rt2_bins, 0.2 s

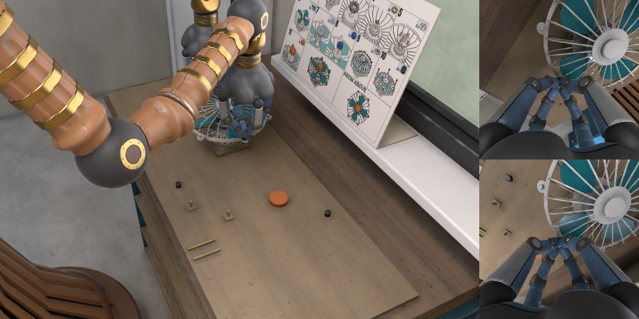R 633 -71 132, 0 0 -100, 100 0 0, 5, tips 0 -11 180, 13 0 180, 0 13 179, -13 0 180. L 630 148 134, 0 0 -100, 0 -100 0, 7, tips 0 13 179, 13 0 179, 0 -13 179, -13 0 179. Base. Camera 230 -881 819, 33 68 -65, 90 -43 0

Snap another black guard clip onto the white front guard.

0 128 128 126 128 128 128 255 128 129 128 126 128 128 128 126 128 131 128 128 128 128 125 128 128 128 255 128 125 128 125 128 128 128 130 128 130 128 128 128 128 128
